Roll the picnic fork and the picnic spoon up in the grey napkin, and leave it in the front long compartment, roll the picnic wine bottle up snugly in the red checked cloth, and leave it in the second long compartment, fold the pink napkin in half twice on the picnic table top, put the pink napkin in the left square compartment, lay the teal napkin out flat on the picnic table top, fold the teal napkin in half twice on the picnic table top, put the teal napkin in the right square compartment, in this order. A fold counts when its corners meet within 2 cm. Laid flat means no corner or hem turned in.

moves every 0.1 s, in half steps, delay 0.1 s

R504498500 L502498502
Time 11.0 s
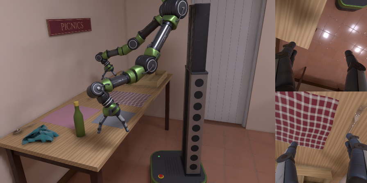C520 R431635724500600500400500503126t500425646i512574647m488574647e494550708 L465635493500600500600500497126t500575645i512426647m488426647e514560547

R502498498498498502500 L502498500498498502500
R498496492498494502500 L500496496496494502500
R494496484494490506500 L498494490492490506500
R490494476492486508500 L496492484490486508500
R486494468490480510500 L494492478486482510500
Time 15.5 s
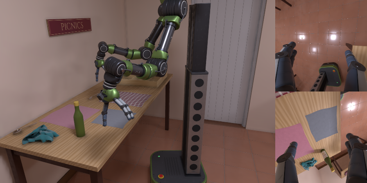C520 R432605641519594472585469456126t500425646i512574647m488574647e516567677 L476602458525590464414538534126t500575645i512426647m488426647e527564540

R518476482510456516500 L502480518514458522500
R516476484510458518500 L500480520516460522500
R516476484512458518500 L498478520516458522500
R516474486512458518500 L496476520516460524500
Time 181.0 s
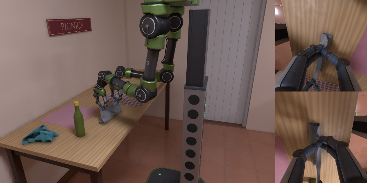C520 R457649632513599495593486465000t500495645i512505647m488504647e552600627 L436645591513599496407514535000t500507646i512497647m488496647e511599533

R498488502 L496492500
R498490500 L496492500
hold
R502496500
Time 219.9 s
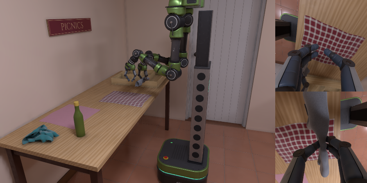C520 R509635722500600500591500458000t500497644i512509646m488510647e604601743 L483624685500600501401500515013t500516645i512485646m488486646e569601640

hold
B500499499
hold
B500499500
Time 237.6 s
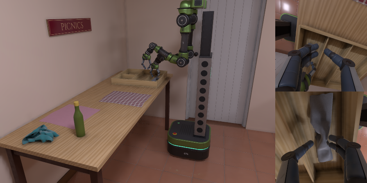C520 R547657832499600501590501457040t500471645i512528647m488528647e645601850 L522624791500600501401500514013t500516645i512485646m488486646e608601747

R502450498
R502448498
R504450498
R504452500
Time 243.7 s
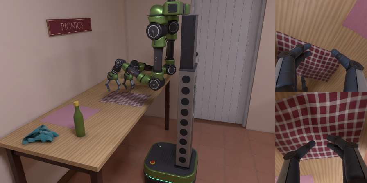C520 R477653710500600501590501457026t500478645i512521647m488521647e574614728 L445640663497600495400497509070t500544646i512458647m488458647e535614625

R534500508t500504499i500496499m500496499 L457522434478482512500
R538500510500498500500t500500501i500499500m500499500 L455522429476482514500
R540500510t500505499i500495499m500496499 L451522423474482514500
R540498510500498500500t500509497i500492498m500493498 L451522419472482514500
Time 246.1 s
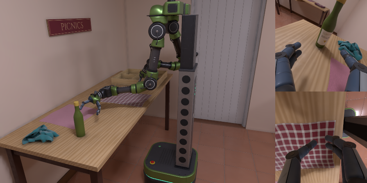C520 R514652720500600500593500463021t500480645i512518646m488518647e612604741 L411648582482532407403478512105t500562646i512440647m488439647e522613625

R536498508500498500500 L489516450464514482500
R534496508 L490518458468514480500
R532496506500498500500 L494518464472512482500
R528498506 L496518472478512484500
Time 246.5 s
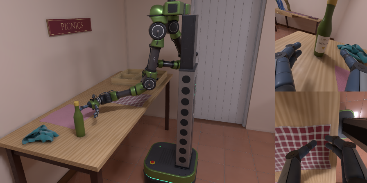C520 R520652721500600500593500464021t500480645i512518646m488518647e617601744 L409651574477515404403491522105t500562646i512440647m488439647e520612624

R522500504 L498516480484510486500
R516500504 L498512484488506490500
R510500502 L498506490492504494500
hold
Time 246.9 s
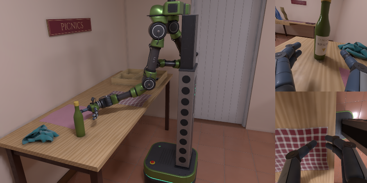C520 R522652722500600500593500464021t500480645i512518646m488518647e620600745 L408653571473509404404500527105t500562646i512440647m488439647e518612623

hold
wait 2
L500500494
L498500486
L496500474
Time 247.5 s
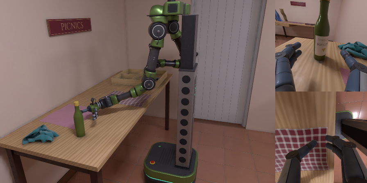C520 R523652722500600500593500464021t500480645i512518646m488518647e620599745 L408653570473508404404500527105t500562646i512440647m488439647e518612623

R502498500 L494502464
L492502458
L491502454
L491502454
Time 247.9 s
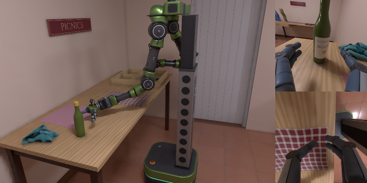C520 R523651722500600500593500464021t500480645i512518646m488518647e620599745 L406654565473508404404500527105t500562646i512440647m488439647e515611622

R502500500 L491502454
L492502458502500500500
L492502458
L490500458
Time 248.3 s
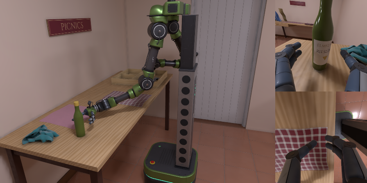C520 R523652722500600500593500464021t500480645i512518646m488518647e620599745 L405654557473509404404500527105t500562646i512440647m488439647e512611620

L490502458
L494502464
L496502470
L498500482
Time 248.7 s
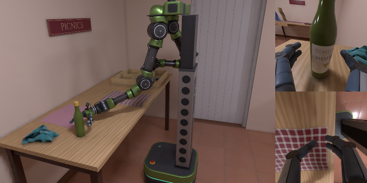C520 R523652722500600500593500464021t500480645i512518646m488518647e620599745 L403655551473509404404500527105t500562646i512440647m488439647e509610618

hold
hold
hold
Lt500496500i500504500m500504500
Lt500495500i500505500
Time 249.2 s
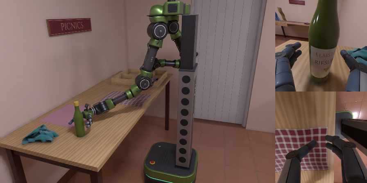C520 R523652722500600500593500464021t500480645i512518646m488518647e620599745 L402655549473509404404500527104t500561646i512440647m488440647e508609617

Lt500495500i500505500m500505500
Lt500495500i500505500m500505500
Lt500495500i500505500m500505500
Lt500495500i500505500m500505500
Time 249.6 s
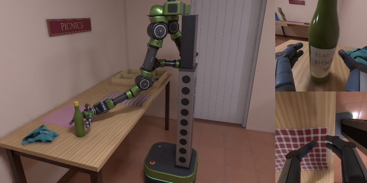C520 R523652722500600500593500464021t500480645i512518646m488518647e620599745 L402655549473509404404500527092t500555645i512446646m488446647e508609617

Lt500495500i500505500m500505500
Lt500495500i500505500m500505500
Lt500495500i500505500m500505500
Lt500495500i500505500m500505500
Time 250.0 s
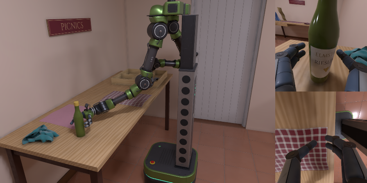C520 R523652722500600500593500464021t500480645i512518646m488518647e620599745 L402655549473509404404500527080t500549645i512452646m488451647e508609617

Lt500495500i500505500m500505500
Lt500495500i500505500m500505500
Lt500495500i500505500m500505500
Lt500495500i500505500m500505500
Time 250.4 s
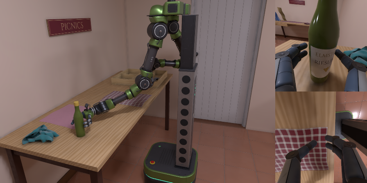C520 R523652722500600500593500464021t500480645i512518646m488518647e620599745 L402655549473509404404500527069t500543645i512457646m488457647e508609617

Lt500495500i500505500m500505500
Lt500495500i500505500m500505500
Lt500495500i500505500m500505500
Lt500495500i500505500m500505500
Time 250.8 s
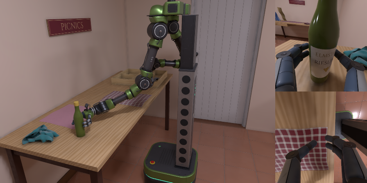C520 R523652722500600500593500464021t500480645i512518646m488518647e620599745 L402655549473509404404500527058t500538645i512463646m488462647e508609617

Lt500495500i500505500m500505500
Lt500495500i500505500m500505500
Lt500501500i500500501m500501500
Lt500491498i500507499m500507499
Lt500480495i500514497m500515497
Lt500472491i500521495m500521495
Lt500474492
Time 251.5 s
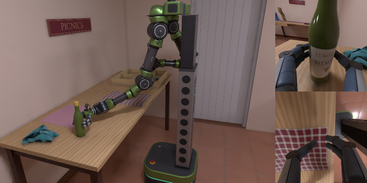C520 R523652722500600500593500464021t500480645i512518646m488518647e620599745 L402655549473509404404500527049t500533645i512467646m488466647e508609617

Lt500474492i500521495m500522495
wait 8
L504494502
L504490506
L504482508
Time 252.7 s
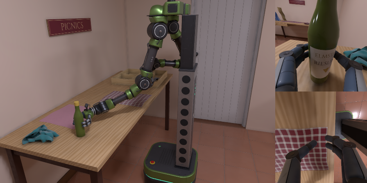C520 R523652722500600500593500464021t500480645i512518646m488518647e620599745 L402655549473509404404500527048t500532645i512468646m488467646e509610617

L504472510
L504466510
L502464512
L504468514t500481494i500517495m500523494
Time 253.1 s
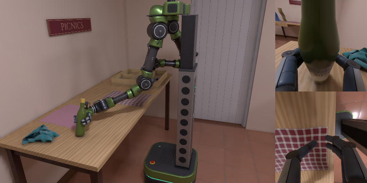C520 R523651722500600500593500464021t500480645i512518646m488518647e620599745 L403650551473509404404500527013t500513640i512484643m488482643e512610618

L502470512t500489497i500510498m500511497
L502470510t500490498i500508499m500508499
L502470510
L504468510t500490497i500507499m500508499
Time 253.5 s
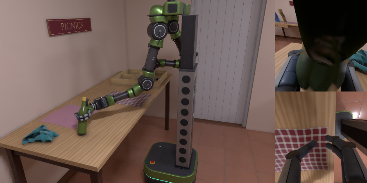C520 R523652722500600500593500464021t500480645i512518646m488518647e620599745 L403646552473509404404500527000t500504638i512493641m488492641e514611619

L504470510t500491497i500508499m500508499
L504474510t500491497i500508498m500509498
L504480508t500491496i500509497m500510497
Lt500490496i500509497m500510496
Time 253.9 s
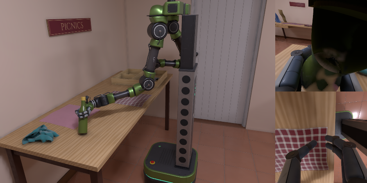C520 R523652722500600500593500464021t500480645i512518646m488518647e620599745 L403642554473509404404500527000t500502639i512496642m488495643e516612620

L502490502m500510496
Lt500489495i500509496
L502492500i500510496m500510496
L504494500502500498500t500489494m500511496
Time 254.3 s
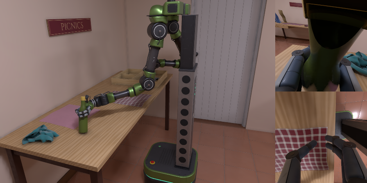C520 R523652722500600500593500464021t500480645i512518646m488518647e620599745 L403641554473508404404500527000t500501640i512496643m488495643e516612620

Lt500489494
Lt500488494i500510495
L502496502504500500500m500512495
hold
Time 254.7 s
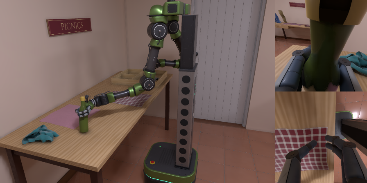C520 R523652722500600500593500464021t500480645i512518646m488518647e620599745 L403641554473509404404501527000t500501640i512497643m488495643e516612620

Li500511495
hold
hold
L502498500t500487493
